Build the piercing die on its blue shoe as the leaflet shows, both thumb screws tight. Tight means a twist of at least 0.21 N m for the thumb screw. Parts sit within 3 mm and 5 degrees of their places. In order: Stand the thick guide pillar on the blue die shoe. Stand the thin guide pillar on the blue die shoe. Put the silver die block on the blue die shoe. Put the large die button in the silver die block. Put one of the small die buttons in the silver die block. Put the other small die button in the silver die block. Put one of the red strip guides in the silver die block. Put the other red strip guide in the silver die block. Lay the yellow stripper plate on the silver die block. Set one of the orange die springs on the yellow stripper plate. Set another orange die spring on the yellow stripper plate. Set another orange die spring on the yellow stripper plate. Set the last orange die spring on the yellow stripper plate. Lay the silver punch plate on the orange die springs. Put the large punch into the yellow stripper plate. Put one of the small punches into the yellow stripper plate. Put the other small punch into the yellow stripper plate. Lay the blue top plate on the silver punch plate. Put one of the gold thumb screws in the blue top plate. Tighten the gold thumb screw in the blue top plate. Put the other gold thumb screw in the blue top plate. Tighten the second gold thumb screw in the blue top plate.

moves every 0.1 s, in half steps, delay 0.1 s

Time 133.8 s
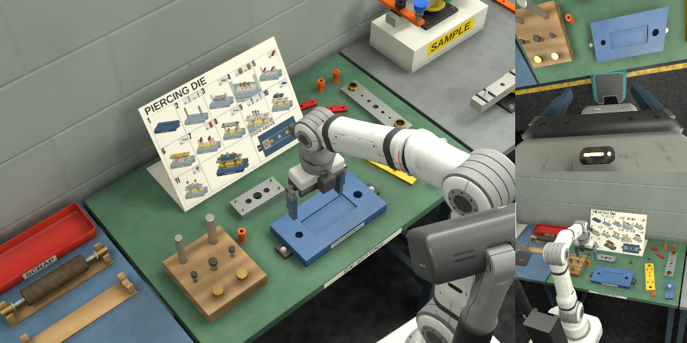C550 R510823501500600499583501556110e572733439

hold
B503500500
B512500500
B522500500
B532500500
B539500500
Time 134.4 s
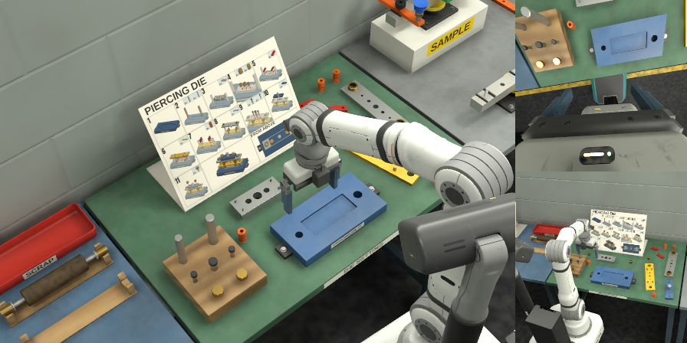C550 R507823506500600499583501556110e570733443

B544500500
B545500500
B543500500
B538500501
B530500501
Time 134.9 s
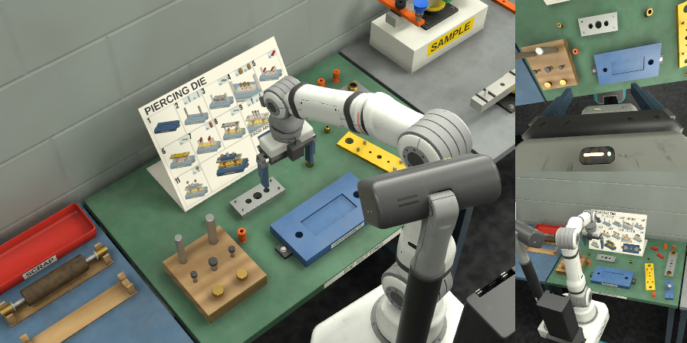C550 R494823525500600499583501556110e557733462

B519500501
hold
hold
hold
hold
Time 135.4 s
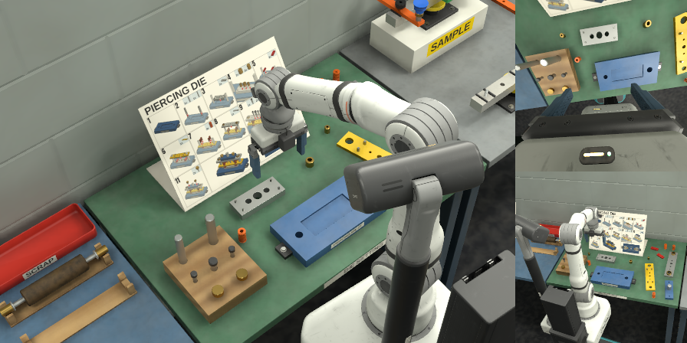C550 R491823530500600499583501556110e552733469

hold
hold
R499500498 B500500500
R493502494500500500490
R477510487500498500500
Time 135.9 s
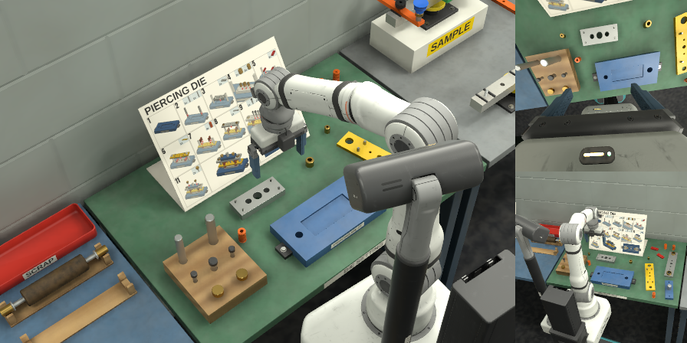C550 R490823530500600499583501556110e552733469

R455518483500496500475
R426528477500496500500
R405536469500496500470
R394542463500494500500
R390544462499494502473
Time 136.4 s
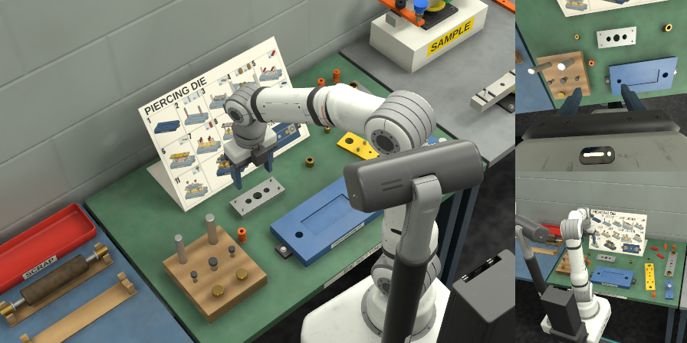C550 R473830524501600499581500559069e544734474

R396546464499494502500
R411544470499494502486
R438536478
R460528486499498502500
R481518494
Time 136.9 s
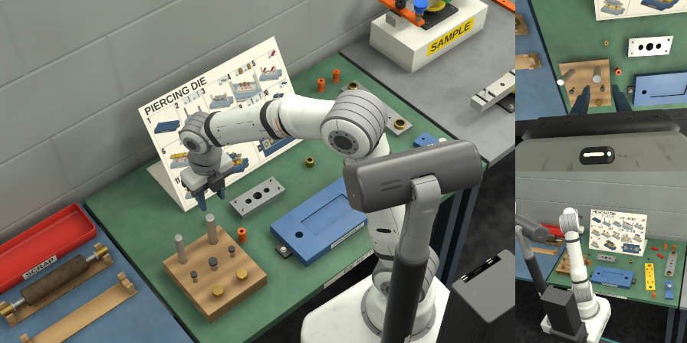C550 R451841516501600499578500562041e526738480

R492512498
hold
hold
hold
R500512500
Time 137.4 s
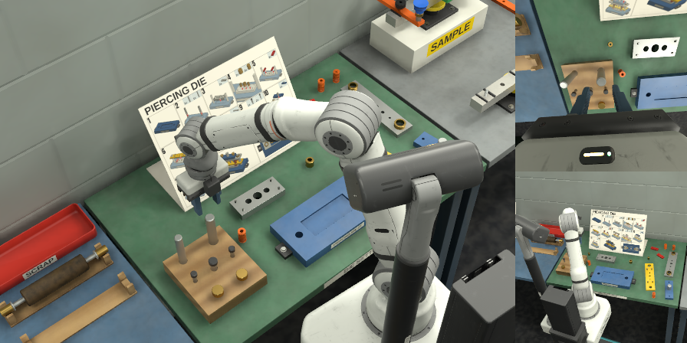C550 R449843515500600499578500562041e523739481

R500528500
R500548500
R500560500
R500564500
R500558500
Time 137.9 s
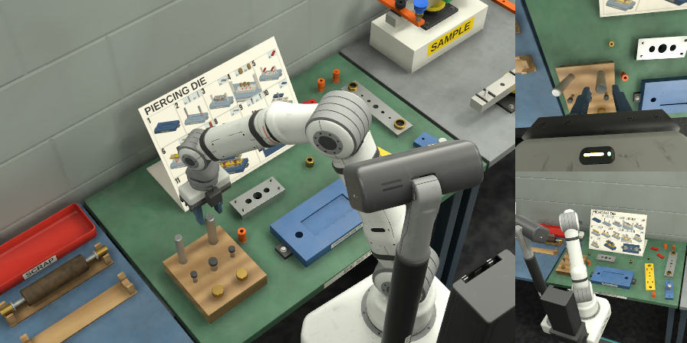C550 R449854515500600499578500562041e519741483

R500544500501500502500
R500530500
R500516500
R500508500500500500473
hold
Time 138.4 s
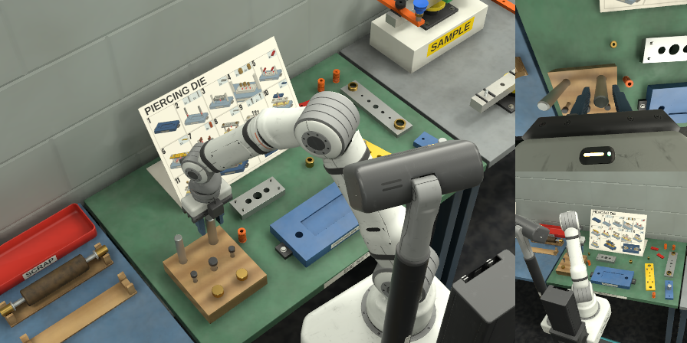C550 R449863515500600500578501562041e514744485

hold
hold
hold
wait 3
R500484500
R500466500
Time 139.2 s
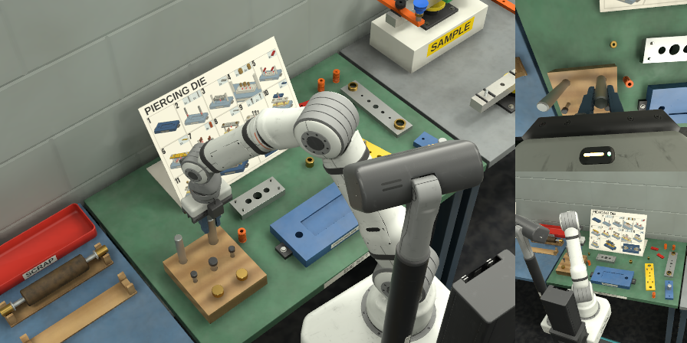C550 R449863515500600500578500562023e514744486

R502446501
R508438502
R526448510
R555462520
R584472533
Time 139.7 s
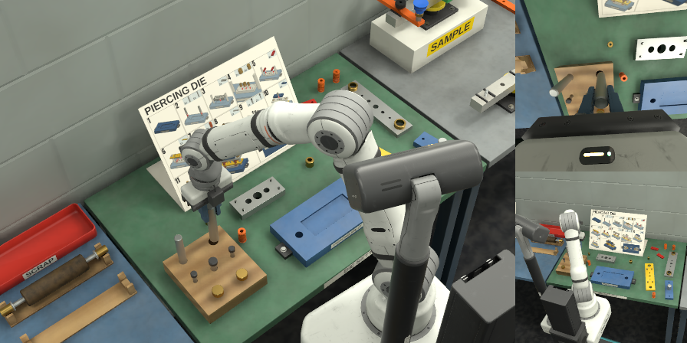C550 R451851516500600500578501563023e521740483

R604476542
R616482546
R620484547
R622486547
R622488547
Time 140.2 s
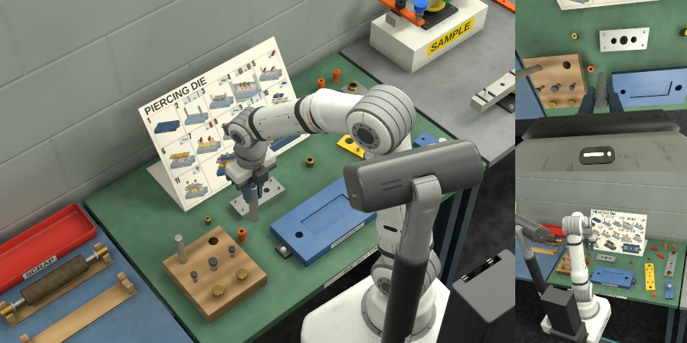C550 R478846527499600499578501562023e539735479

R621490549
R621492549
R621494549
R622498547
R622504547
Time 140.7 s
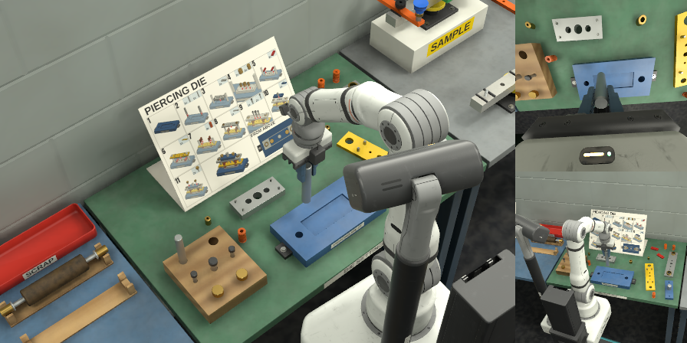C550 R510844540498600499578502562023e551733474

R618510546
R601520541
R580526533
R550528521
R526524512
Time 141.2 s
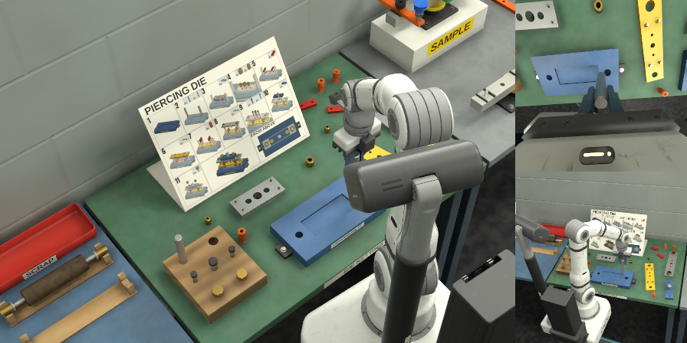C550 R537849551498600499578502562023e553734478

R509518505
R504510501501500498500
hold
hold
hold
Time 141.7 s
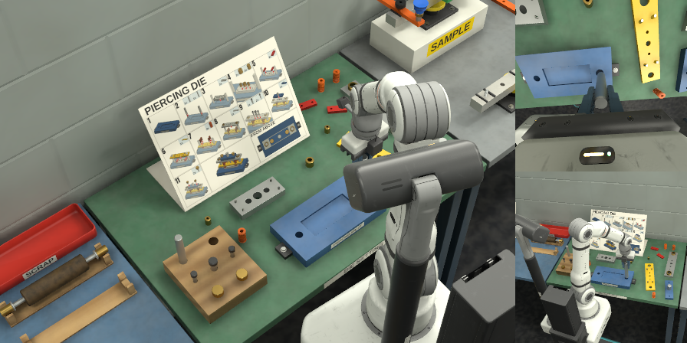C550 R540853552499600500578501562023e553734482

R498506499
R496516501
R496518499
R498516499
R500518500
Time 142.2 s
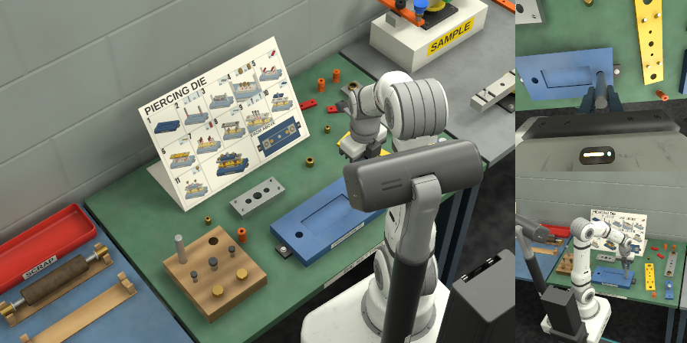C550 R540857552499600500578501562023e553735485

R500524500
R500534500
R500544500
R503544497
hold
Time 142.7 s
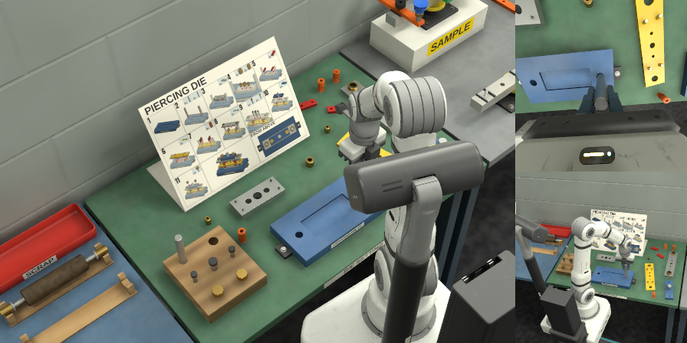C550 R539859553499600501578500562022e552735487

R503532497498498499500
hold
hold
hold
R505510495
R504494495
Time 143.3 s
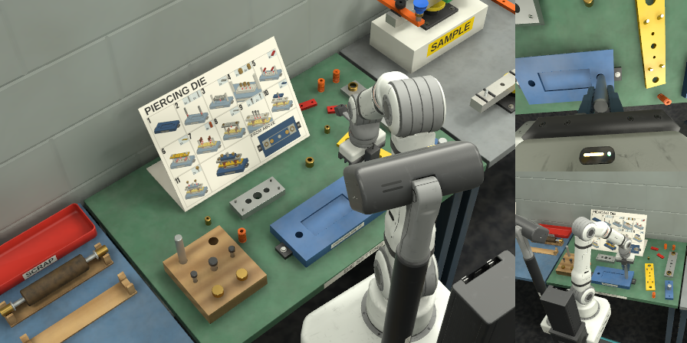C550 R539860553499600501578500563023e552735487

R504476495
R501460498
R500466500
R499482502
R499492502
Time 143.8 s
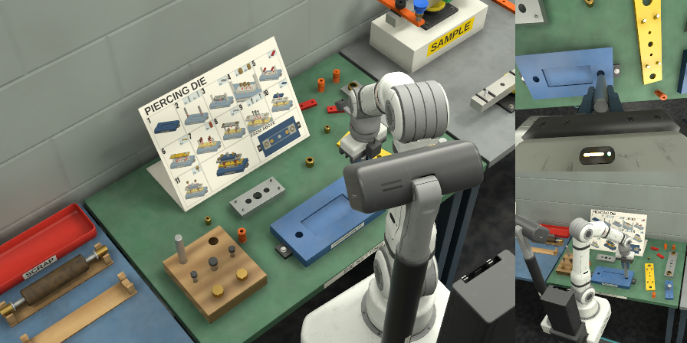C550 R540854552499600500578500563023e553734483

hold
hold
hold
hold
R501510498505500505500
R499522498508500509500
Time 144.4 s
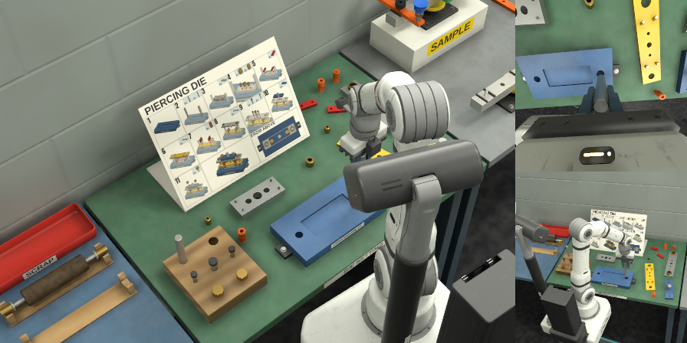C550 R540854552499600500578500563023e553734483

R501524498507500506500
R501520498
R500518500502500501500
R500520500
R500526500
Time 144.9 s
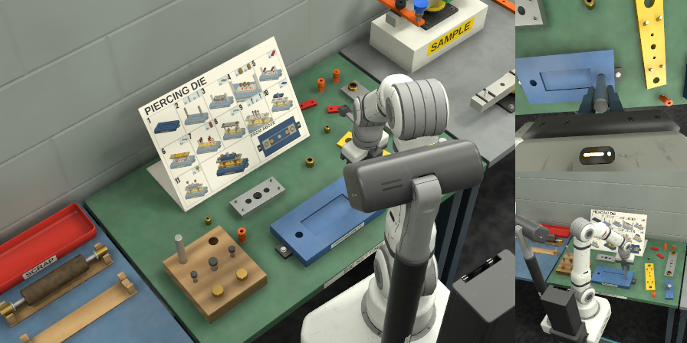C550 R540860552495600505578501563023e553735485

R501530498
R500520500
R502510499
hold
hold
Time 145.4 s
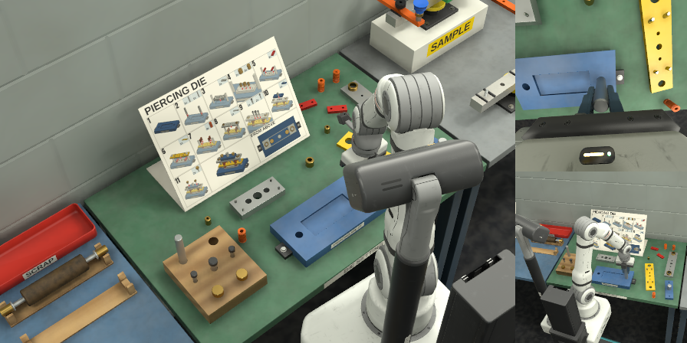C550 R539866552495600505578501563023e552736490

hold
R501500498500500500513
hold
hold
hold
hold
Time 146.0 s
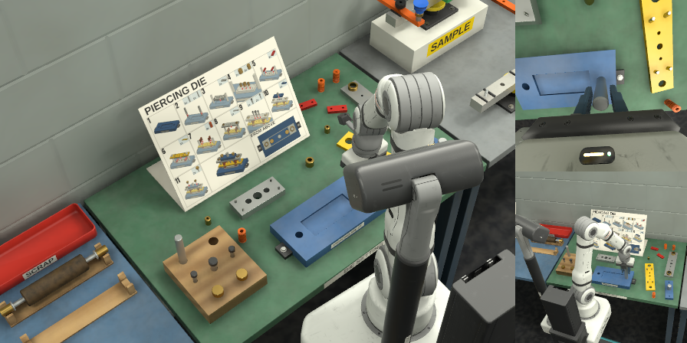C550 R540866552495600505578501563036e552736490

hold
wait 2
R500484500
R500462500
R502438501
R498428499
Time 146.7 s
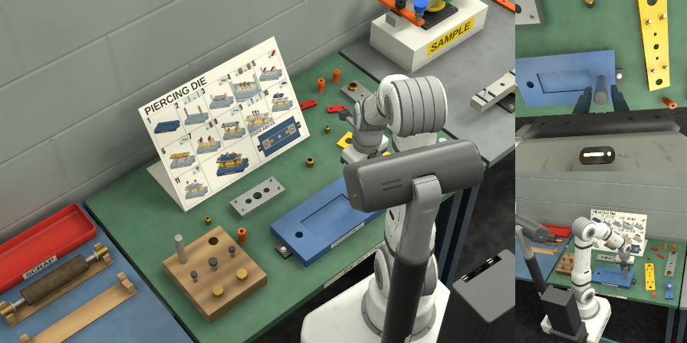C550 R540859552495600505578501563036e553734484

R478434490499500498500
R454448479
R423462465
R399470452498500499500
R384478446
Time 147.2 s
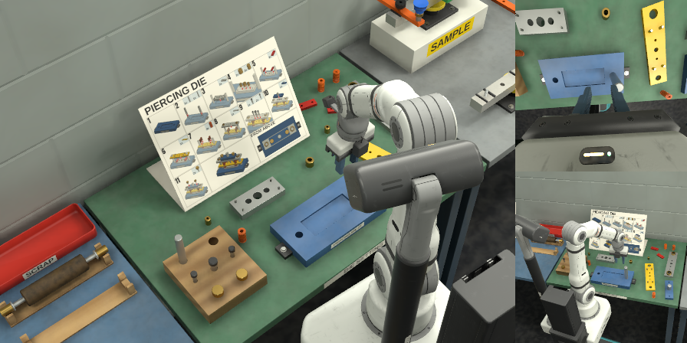C550 R528846546496600505578500563036e554733473

R381484445
R379488444498500501500
R379490444496500501500
R379492444
R379494444
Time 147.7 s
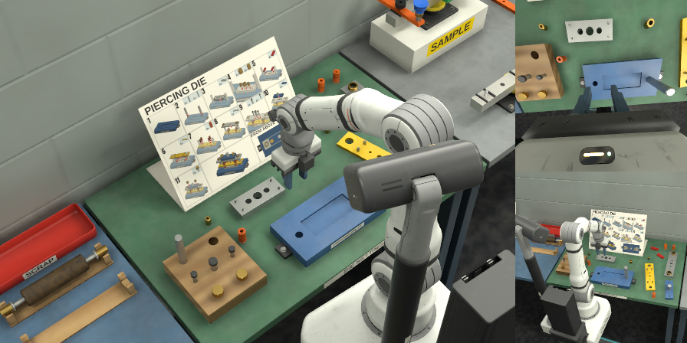C550 R497842531498600503578500563036e551733471

R377496444498500501500
R377496444496500499500
R377498444
R379498444496500501500
R379500442
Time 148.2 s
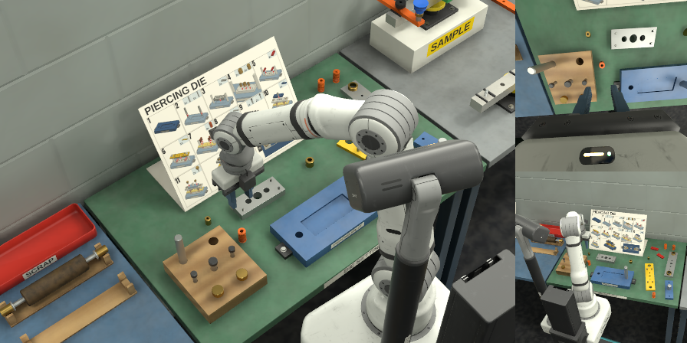C550 R465841516500600502578499563036e538735476

R379502444
R388504449498500499500
R401506455
R426508466498500501500
R450510477498500501500
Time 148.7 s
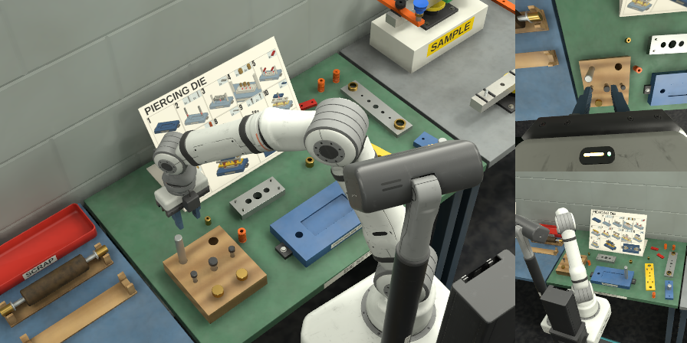C550 R436842502501600500578499563036e516742478

R474508488
R487508496
hold
hold
hold
R500512500
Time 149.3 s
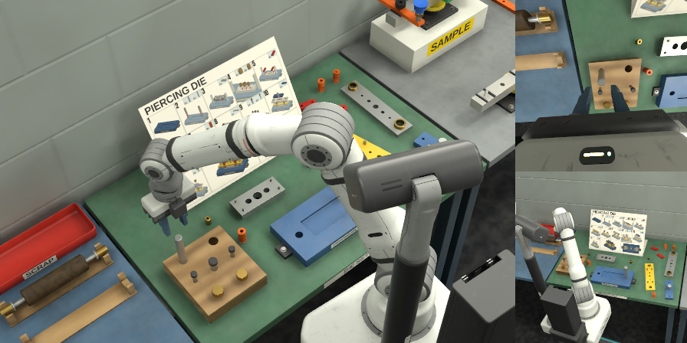C550 R432843501500600499578500563036e512744478

R500526500
R500546500
R500558500
R500562500
R500556500
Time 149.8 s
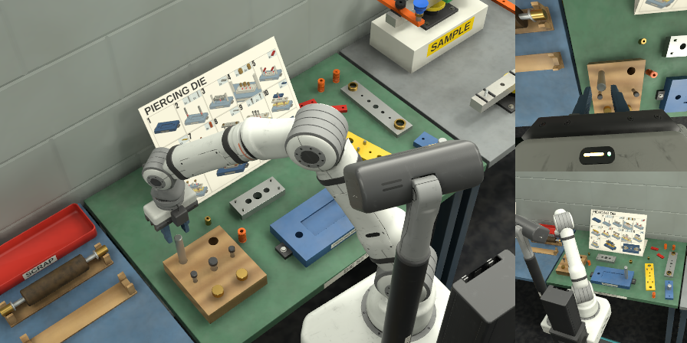C550 R432853501500600499578500563036e507746480

R502544501
R500530500
R500516500
R500508500500500500474
hold
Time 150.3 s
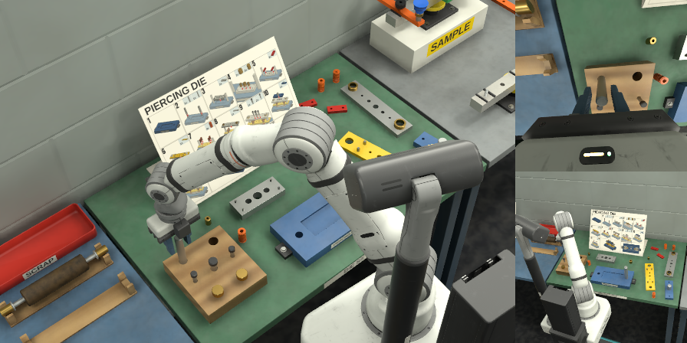C550 R432862501500600499578500563036e504749481

hold
hold
hold
hold
hold
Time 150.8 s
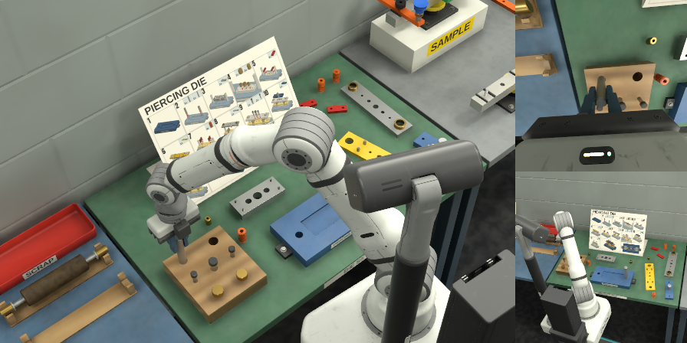C550 R432863501500600499578500563018e504749481

hold
R500484500
R500464500
R502434499
R510412501
R533408509
R562418518
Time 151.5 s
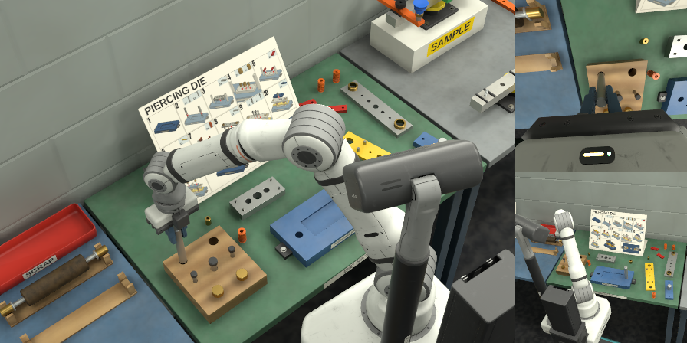C550 R432851501500600499578500563018e510745479

R592446526
R610472531
R617498534
R619512534
R620522532
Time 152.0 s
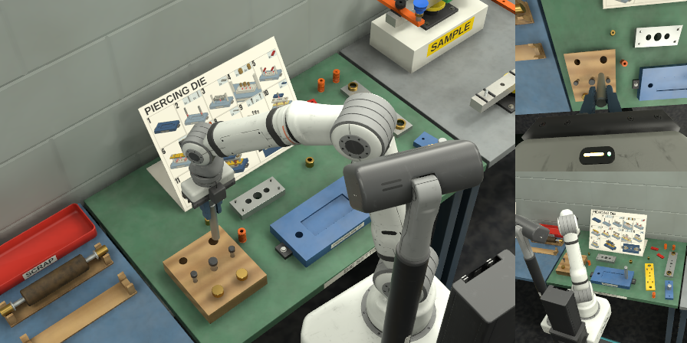C550 R456839508499600499578501563018e531736476

R618526532
R617530534
R613530533
R604530530
R587530523
